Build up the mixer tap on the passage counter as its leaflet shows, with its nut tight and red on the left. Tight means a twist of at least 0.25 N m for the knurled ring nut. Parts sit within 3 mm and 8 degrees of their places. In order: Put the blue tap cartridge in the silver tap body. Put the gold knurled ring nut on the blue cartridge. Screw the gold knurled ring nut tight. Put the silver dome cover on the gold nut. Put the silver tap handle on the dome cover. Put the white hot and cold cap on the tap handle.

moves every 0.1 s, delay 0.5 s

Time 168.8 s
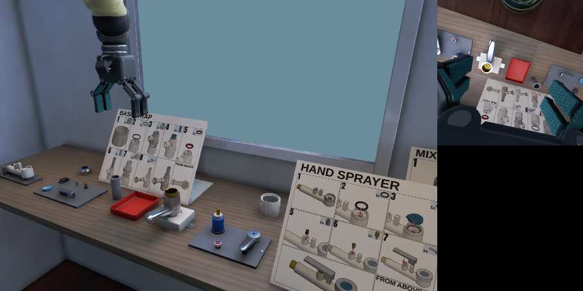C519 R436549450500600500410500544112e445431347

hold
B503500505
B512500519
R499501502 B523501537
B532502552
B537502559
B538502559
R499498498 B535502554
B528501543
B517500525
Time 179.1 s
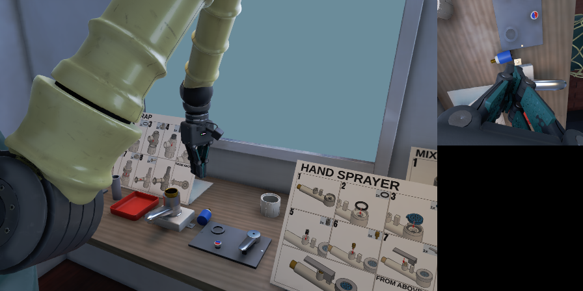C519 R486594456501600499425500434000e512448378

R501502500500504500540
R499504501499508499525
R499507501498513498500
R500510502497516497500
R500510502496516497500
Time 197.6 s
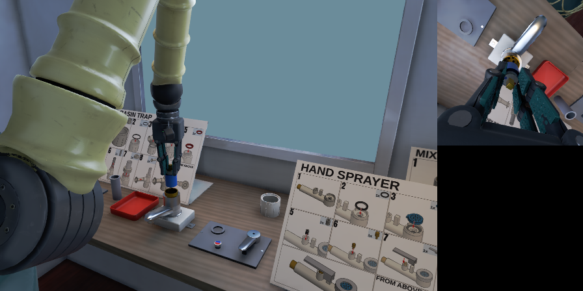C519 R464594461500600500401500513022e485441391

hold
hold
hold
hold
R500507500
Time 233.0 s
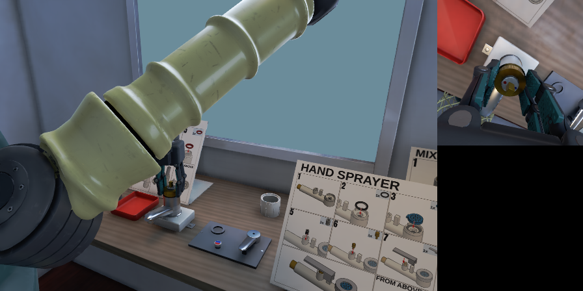C519 R464609461501600500593499464044e535480395

R499499500500554500500e473477504
R499499500500553500500e470476504
R499499500500553499500e467476505
R499499500500554499500e464476505
R499499500500554499500e460475506
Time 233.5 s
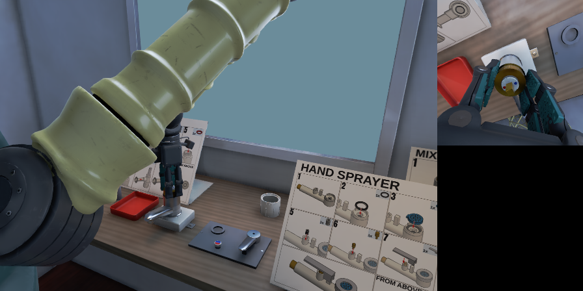C519 R465609461500600500521500402044e524470397

R499499500500554499500e457476506
R499499500500553499500
R499499500500553499500
R499499500500553499500
R499499500500554499500
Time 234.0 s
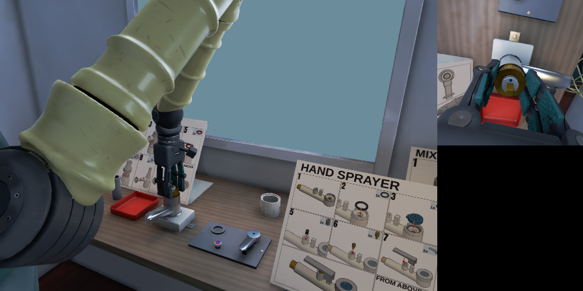C519 R464609461500600500422500438044e507457400

R499499500500554499500e457488505
R499499500500552499500
R500499501500545499500
R499498501500538499500
R499498500500529499500
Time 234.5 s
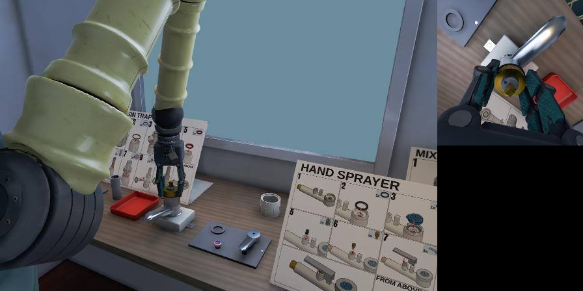C519 R464609461499600500403499523044e484448404

R500498500500523499500
R500498500500521499500
R499498500500521499500
R499498501500520499500
R500498501500520499500e487499502
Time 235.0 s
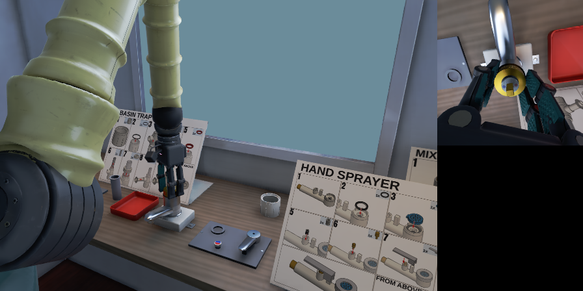C519 R464609461499600500447499585044e468445406

R500498500500521499500e488499502
R500498500500521500500e485499501
R500498500500521500500e483500501
R500498500499520499500e484500501
R499498500499521499500e485500502
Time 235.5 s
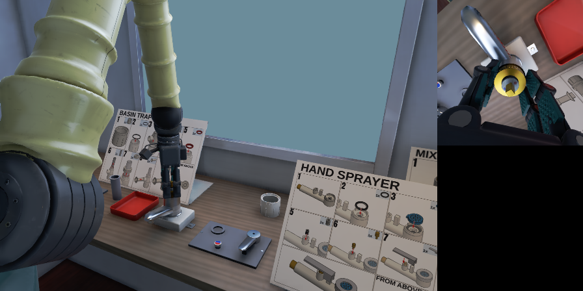C519 R464610461500600501488499599044e460444407

R499498500500521500500e484500502
R500498500500516500500e487500501
R499500500500497500500e503500499
Re507500499
hold
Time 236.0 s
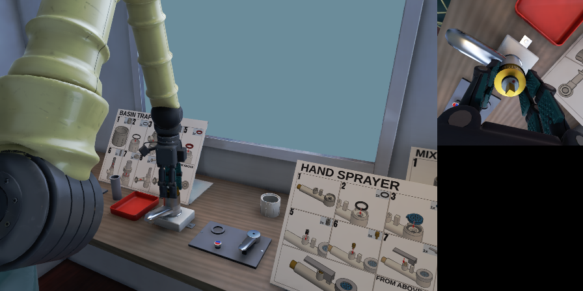C519 R464610461500600500522500597044e453444409

hold
hold
R500500500500500500500
hold
hold
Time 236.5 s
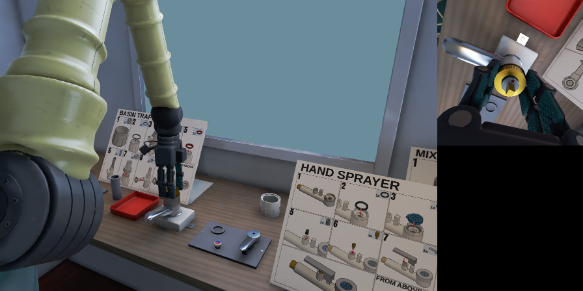C519 R464610461500600500529500596044e452444409

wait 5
R500500500500500500526
R500500500500499500500
R499499500500498500500
hold
hold
hold
R500498500
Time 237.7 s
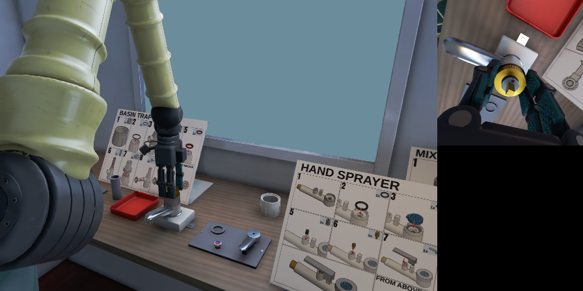C519 R464610461500600500528500596049e452444409

R500488500
R497477501
R487469506500498500500
R475469513500495500500
R464477520500491500500
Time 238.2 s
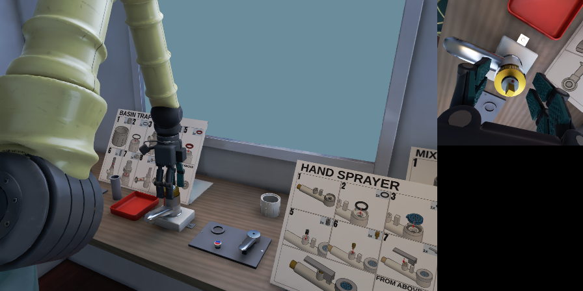C519 R464609461500600500527500596070e452444409

R456487524500488500500
R454495526500485500500e483505508
R454498526500484500500e487508512
R454500526500484500500
R454501526500484501500
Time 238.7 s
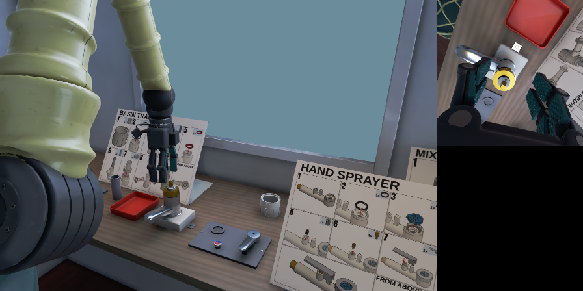C519 R455595467500600500519500598070e444438400

R453502526500483501500
R454501527500483501500
R455501528500484501500
R455501528501484500500
R455502529501484500500e489517519
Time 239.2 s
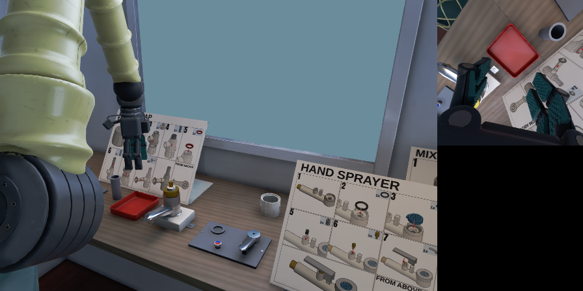C519 R430594481501600500491500600070e434442406

R455503530501483501500e491520521
R458506532500483501500e498524525
R459508532500484501500e503527529
R460510534501484501500e501530530
R461513535501484500500e503535533
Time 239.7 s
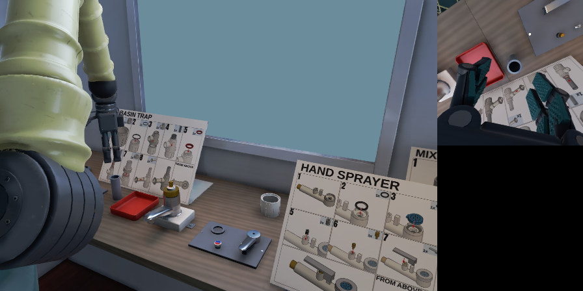C519 R403595499501600500458500591070e426451416

R463517536501484500500e501540534
R467520537501484501500e496543532
R469523536501483501500e500548533
R470525536501483500500e498551531
R472526536501485500500e496555529
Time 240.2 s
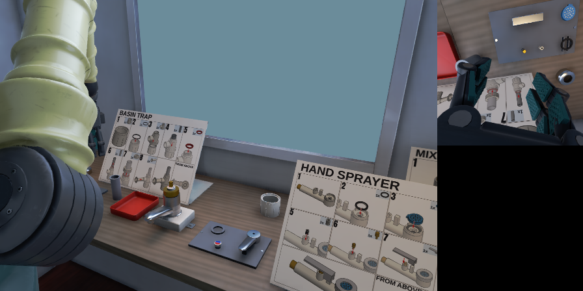C519 R384599515501600500434501575070e426466431

R473527535501487501500e495557526
R478525531501490501500e490551520
R483522525501494500500e490544515
R488517517501497500500e495534511
R493513510e499523506
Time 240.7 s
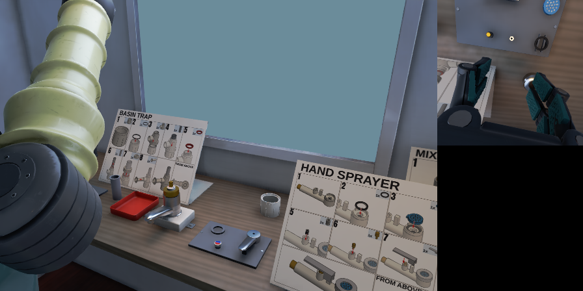C519 R367611535501600500415501552070e424493449

R498507504e500510502
Re501502500
hold
hold
R501509503
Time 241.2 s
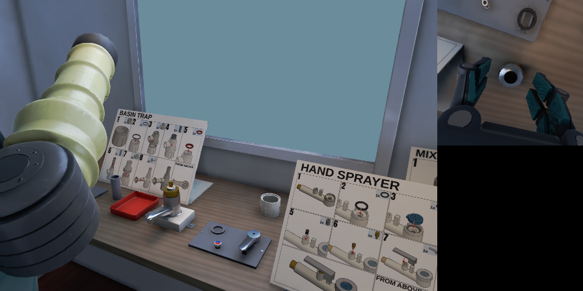C519 R359622548500600499410501543070e421515456

R502518505
R501522504
R501520502
R500515501
R500510500
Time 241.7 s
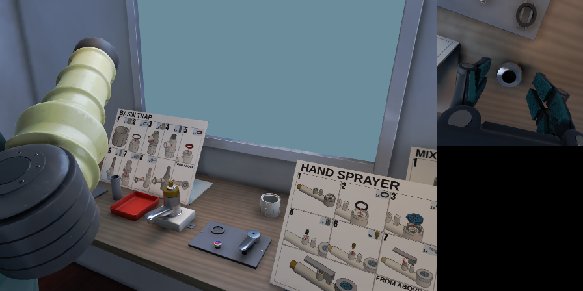C519 R359623548500600500410500543070e421517457

R500505500
hold
R500499500501500500460
R500500500501500500460
R500500500500500500460
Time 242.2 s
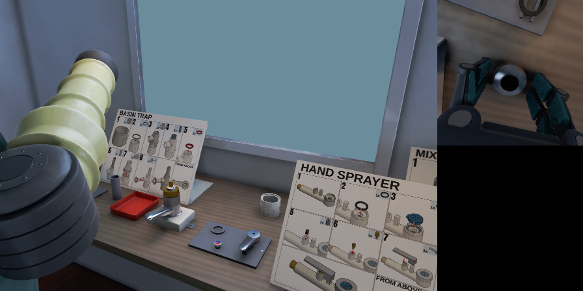C519 R360633549500600500410500543070e419524458

R500500500500500500460
R500500500500500500490
R500500499500500500490
R500500499500500500490
hold
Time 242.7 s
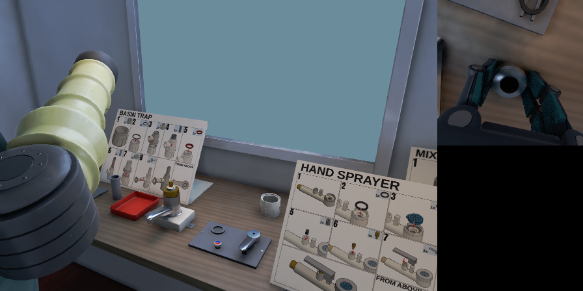C519 R360633549500600501410500543050e419524458

hold
hold
hold
hold
hold
R501490499
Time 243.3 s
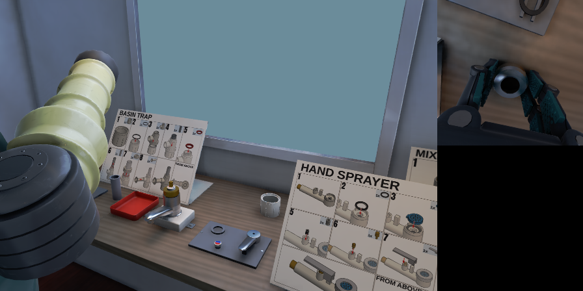C519 R360633549500600501410500543050e419524458

R502480496
R507471486e516467495
R513468474
R520467465
R523469460
R526471459
R528473460
R531475462498501500500e533459480
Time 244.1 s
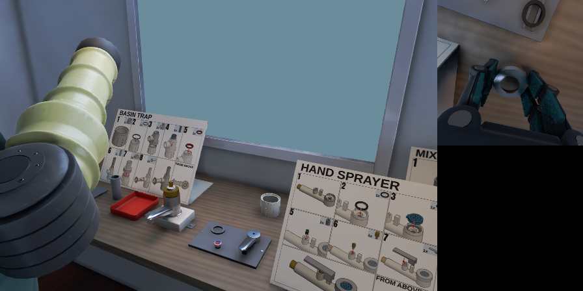C519 R363623544500600502410499543050e425510456

R534475463e535463479
R538476465e535465477
R540477468e535467476
R543479470e536471476
R545481472e536474475
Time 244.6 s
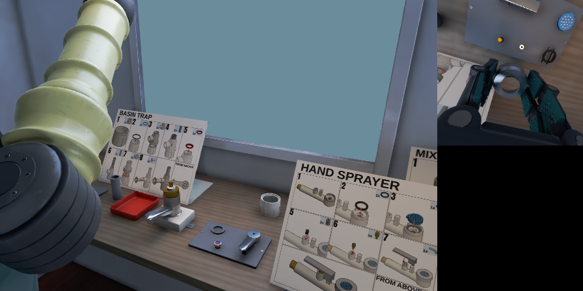C519 R378606520500600502410499544050e440482444

R546484474e537477475
R547485475e537480475
R547487476e537483475
R548490475499501500500e537485474
R549494473e536487474
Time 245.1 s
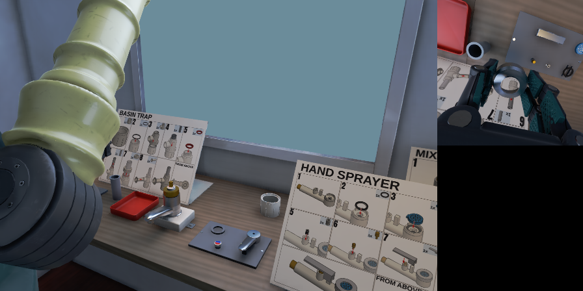C519 R400595503499600501410499544050e459465430

R549497472e535489474
R548500471e534490473
R547502471e532492473
R547504470499501499500e532494473
R547506470e531496474
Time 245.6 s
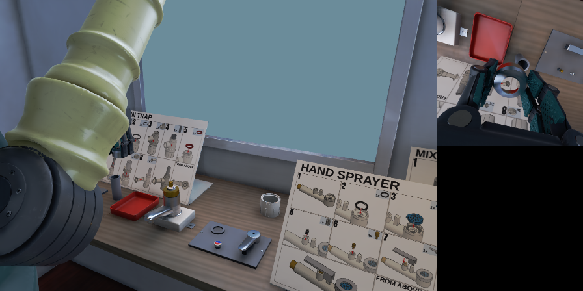C519 R426590489499600501410499544050e478455416

R545509470e529497474
R541510470e526498476
R533510474e520499480
R525510480e513500487
R515513489e505502498
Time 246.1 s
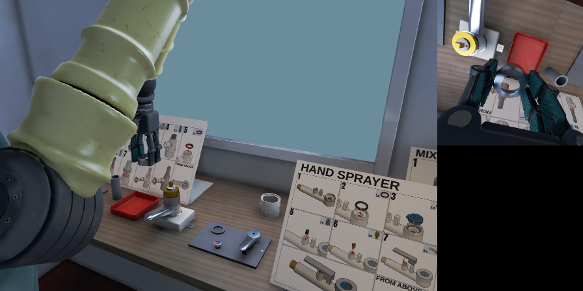C519 R448591474499600500411499545050e496451400

R506516495e499503508
R501517499e496504512
R500514500e496504511
R499508500e497503506
hold
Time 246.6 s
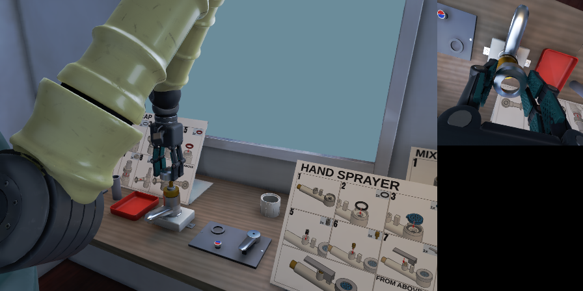C519 R464597462499600500411499545050e506451391

hold
hold
R500503500
R500506500
R500507500
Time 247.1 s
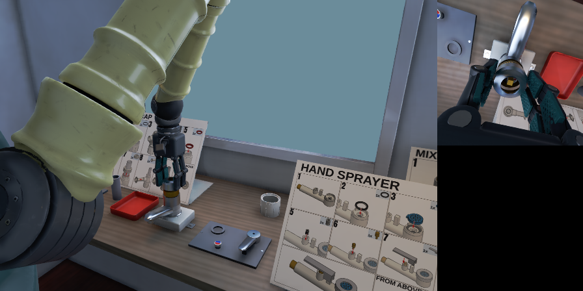C519 R464603461500600500411500545050e505453396

R499506500
hold
hold
hold
R500503500
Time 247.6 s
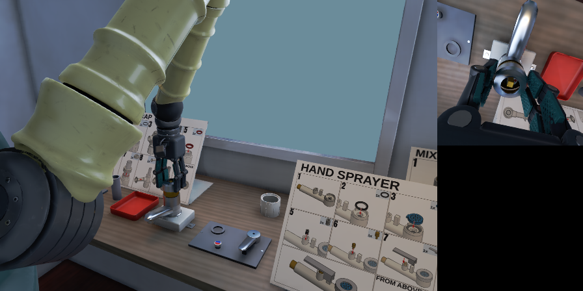C519 R464606461500600500411500545050e504454397

R500506500
R500508499
R500507499
R500506499
R500506500
R500506500
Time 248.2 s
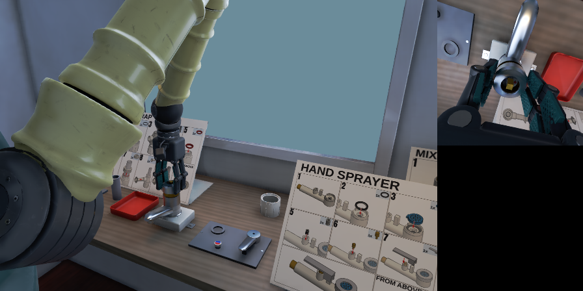C519 R464607461500600500411500545050e503455399

hold
hold
R500503499
R500500499e503501499
hold
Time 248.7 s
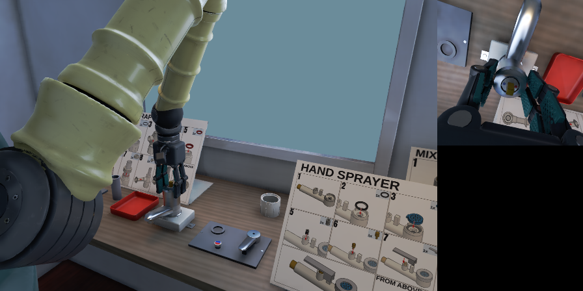C519 R464609461500600500411500545050e502455401

R500499499
hold
hold
R500500500500500500515
R500501499500500500514
hold
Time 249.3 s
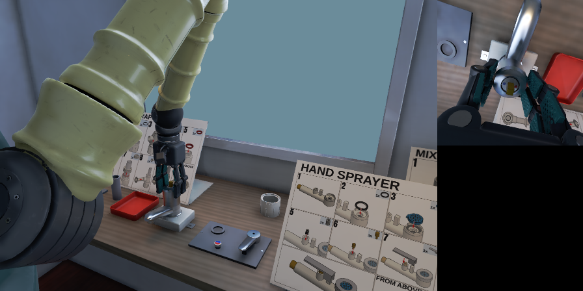C519 R464609461500600500411500545050e503455400

hold
hold
hold
hold
R500487500
R501474500500500500492
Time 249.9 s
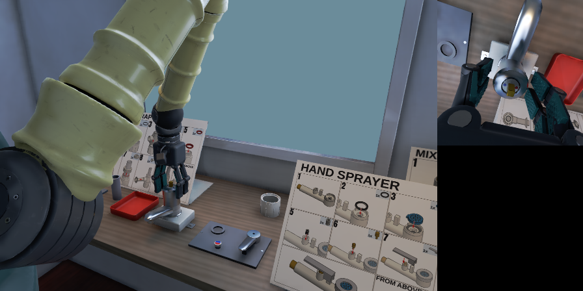C519 R464610461500600500411499545064e503455400

R505463497e515489470
R513462494e521490463
R528474489e526496462
R540489484499499500500e530502465
R547504481e531508471
R549515481e529511477
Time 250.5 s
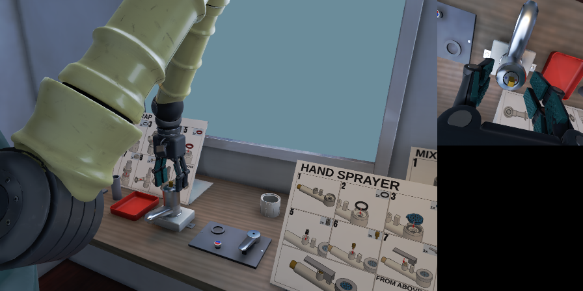C519 R465600460500600501411499545056e506452392

R548521481500499499500e527513481
R547524482e525514484
R546525482500499499500e523515486
R546526482e522516486
R546527481500499499500e521516487
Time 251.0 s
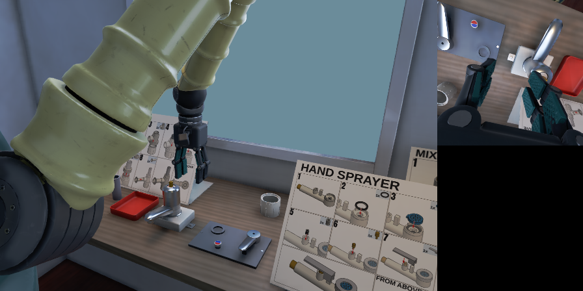C519 R486596452499600500410499544056e521453374

R544527482e520516488
R538525484e517515491
R532522487e514514494
R522517491499499499500
R513512494
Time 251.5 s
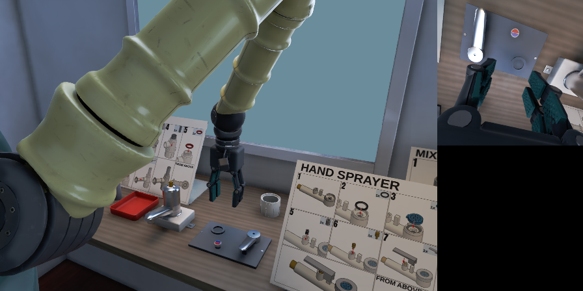C519 R510609441499600500409499542056e535462364

R506506497500500499500
hold
R499499500
hold
hold
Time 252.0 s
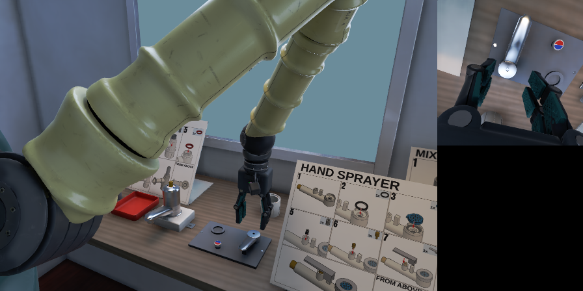C519 R525620435499600500409499541056e543469361

hold
R499509499500501500500
R498518499500503500500e500506516
R498522499500503500500e500508519
R499520500500502500500e499508517
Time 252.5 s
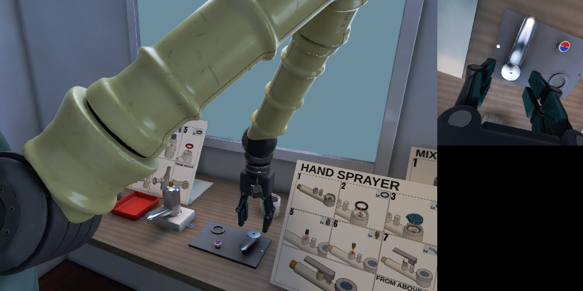C519 R526620435500600500409500542056e542469361

R499515500e499506513
R499509500e500504509
R499504500e500501504
Re500501501
hold
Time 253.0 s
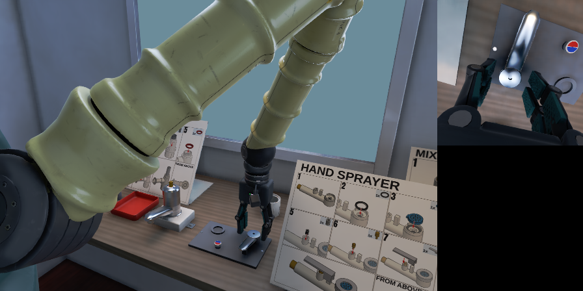C519 R525630435500600500411500545056e542472368

R500499500500500500460
R500500500500500500460
R499500500500500500460
R499500499500500500463
hold
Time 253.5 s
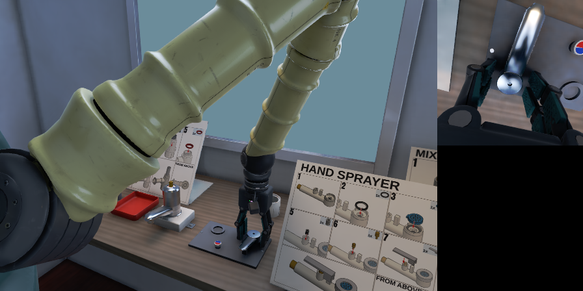C519 R525631435500600500411500545056e542473371

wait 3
R500490500
R499480501e499491485
R494470503e497487481
R487465505e493484483
R478461509e488480487
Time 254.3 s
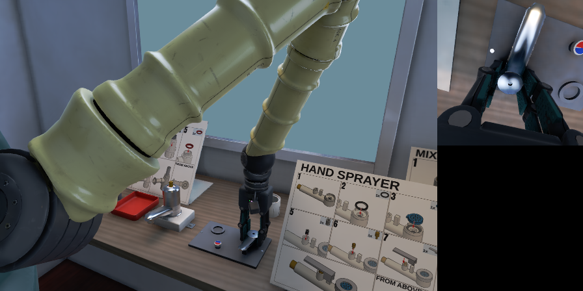C519 R525631435500600500411500545036e542473370

R470459512e484480492
R464461515e482481498
R459465516e481483505
R455472518e479484513
R453478520e477487519
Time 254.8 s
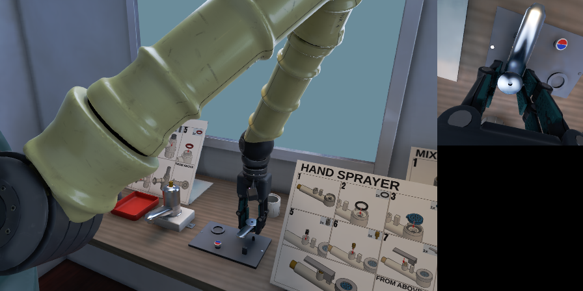C519 R522618436500600500411500545036e539465362

R451484521e476489525
R450488521e475491528
R449493521e473493532
R450496521e473496532
R455499519e474498530
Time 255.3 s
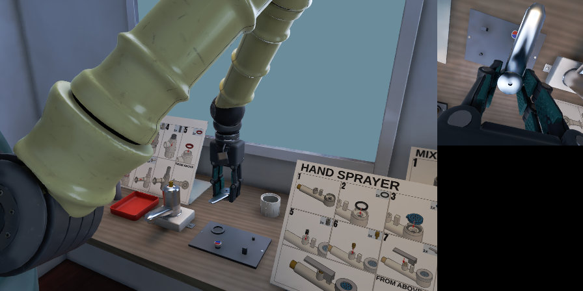C519 R501600445500600500411500545036e527455367

R462502516e478499527
R473504511e484501520
R483505507e490502514
R492503503e496502507
R498501501e500501502
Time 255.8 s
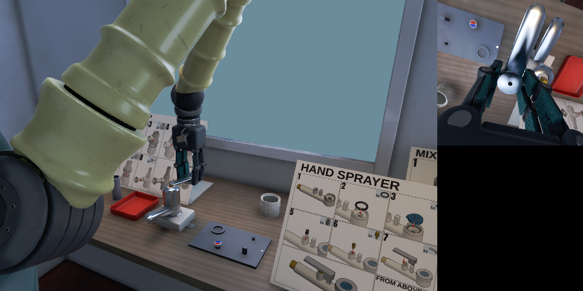C519 R473595458501600499411501545036e511451384

Re501501500
hold
R499500500
R499502500
R499505500
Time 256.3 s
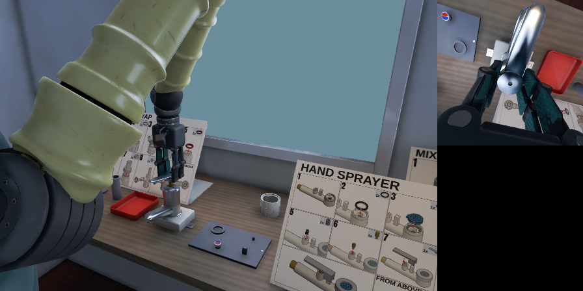C519 R464597461500600500411500545036e506451391

R499506500e499503505
R499505500e499502504
R500503500e499501503
Re500501501
R499500500
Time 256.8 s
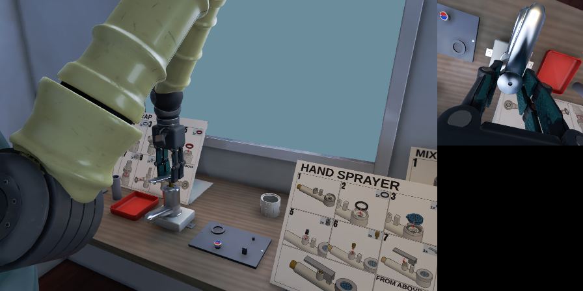C519 R464598461500600500411500545036e506451392

hold
hold
hold
R500504500
R500508499
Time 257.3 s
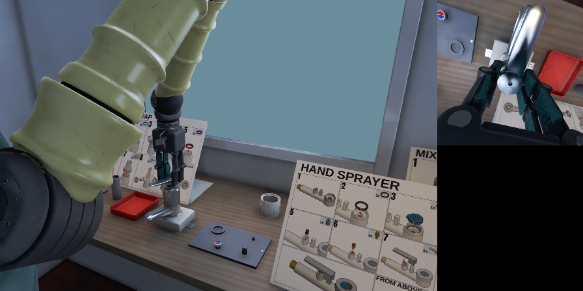C519 R464600461500600500411500545036e505452393

R500510500e498503507
R500508500e498503507
R500506500e499502505
Re500503503
R500506500500500500500
hold
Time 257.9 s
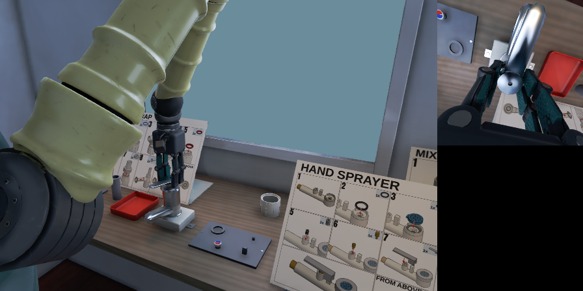C519 R464602461500600500411500545036e505453395

R500505499
R500502499
R500499499e503500499
Re503500499
hold
